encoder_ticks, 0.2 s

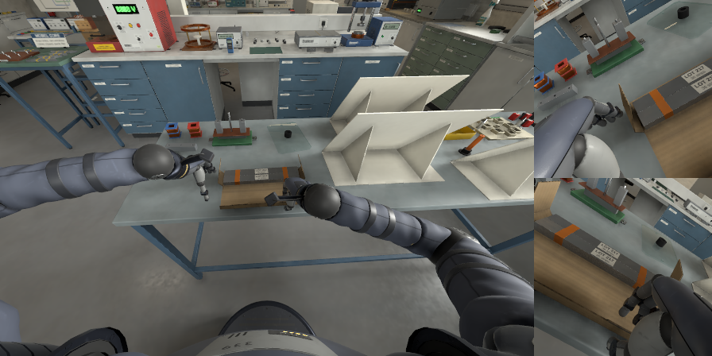R joints 45 36 -64 130 20 -87 73, 460 -61 24, 9 16 -98, 99 7 11, 17, tips 15 24 124, 15 69 125, 7 44 74, -10 40 66, -21 39 60. L joints 87 61 -96 125 -129 63 -98, 503 188 67, -1 -20 -98, -100 -7 3, 96, tips 14 13 123, 21 -105 124, 4 -106 125, -12 -107 122, -28 -104 102. Torso joints 667. Base. Head 0 49. Camera 128 0 516, 66 0 -75, 0 -100 0
2556,2459,1317,3522,2272,1053,2876,17,15,24,124,15,69,125,7,44,74,-10,40,66,-21,39,60,3036,2738,952,3465,581,2767,933,96,14,13,123,21,-105,124,4,-106,125,-12,-107,122,-28,-104,102,667,0,0,2048,2048,2602

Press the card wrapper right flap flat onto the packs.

2556,2457,1317,3522,2275,1051,2876,10,15,29,124,15,66,125,6,44,74,-10,40,66,-21,39,59,3037,2739,954,3467,576,2767,935,96,14,13,123,21,-106,125,4,-107,125,-12,-107,121,-28,-104,102,667,0,0,2048,2048,2602
